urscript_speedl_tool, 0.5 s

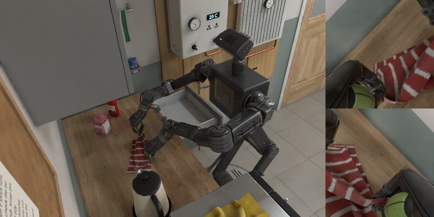R -227 1006 1052, -1 100 -2, -80 -2 -61, 0, tips 15 40 125, 21 53 126, 3 48 126, -13 47 122, -27 49 109. L -151 1033 893, -7 100 -2, 97 7 24, 0, tips 15 -49 120, 20 -55 125, 4 -51 123, -13 -49 122, -28 -51 109. Base. Camera 2002, -6 62 78, 100 9 0

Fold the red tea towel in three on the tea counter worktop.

speedl(in_tool([0.019, -0.076, 0.021, 0.01, -0.01, -0.07]), a=5) # right
rq_move(255) # right
set_thumb([0.000, 0.000, 0.000]) # right
set_index([0.000, 0.000, 0.000]) # right
set_middle([0.000, 0.000, 0.000]) # right
set_ring([0.000, 0.000, 0.000]) # right
set_little([0.000, 0.000, 0.000]) # right
speedl(in_tool([0.002, 0.064, -0.016, 0.00, 0.00, 0.02]), a=5) # left
rq_move(255) # left
set_thumb([0.000, 0.000, 0.000]) # left
set_index([0.000, 0.000, 0.000]) # left
set_middle([0.000, 0.000, 0.000]) # left
set_ring([0.000, 0.000, 0.000]) # left
set_little([0.000, 0.000, 0.000]) # left
set_base([0.000, 0.000, 0.000])
